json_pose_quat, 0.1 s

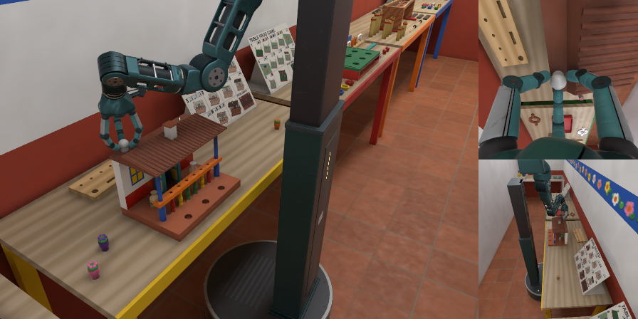R 329 333 239, -1 0 -100, -78 62 1, 31, tips 0 -24 152, 21 12 153, -21 12 152. Base. Camera -396 1035 774, 39 -76 -53, -89 -46 0
{"arm": {"position": [0.329, 0.333, 0.239], "rotation": [0.002, 0.435, -0.900, -0.002], "gripper": 0.031, "thumb": [0.000, -0.024, 0.152], "index": [0.021, 0.012, 0.153], "middle": [-0.021, 0.012, 0.152]}, "base": [0.000, 0.000, 0.000]}

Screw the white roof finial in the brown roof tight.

{"arm": {"position": [0.329, 0.332, 0.238], "rotation": [0.002, 0.519, -0.855, -0.002], "gripper": 0.033, "thumb": [0.000, -0.025, 0.152], "middle": [-0.022, 0.012, 0.152]}}
